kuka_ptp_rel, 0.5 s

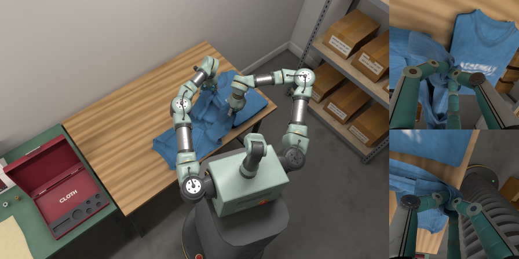R joints 110 35 -107 113 -106 94 41, 447 -149 1010, 0 0 -100, -100 -9 0, 14, tips 0 -18 143, -8 -5 140, -16 8 143. L joints 97 -5 -94 48 -114 95 -1, 636 -78 1015, 17 -12 -98, 89 -41 20, 12, tips 0 -5 144, 15 -10 143, -15 -11 144. Torso joints 376. Base. Camera -367 371 2445, 47 -17 -87, -31 -95 2

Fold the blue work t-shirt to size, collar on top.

R: PTP_REL {A1 -0.93, A2 1.45, A3 -1.02, A4 -0.46, A5 -0.97, A6 -0.86, A7 -1.45}
R: GRIP(18.0)
L: PTP_REL {A1 -1.12, A2 -2.91, A3 -0.29, A4 -4.98, A5 0.17, A6 -0.92, A7 -1.77}
L: GRIP(19.3)
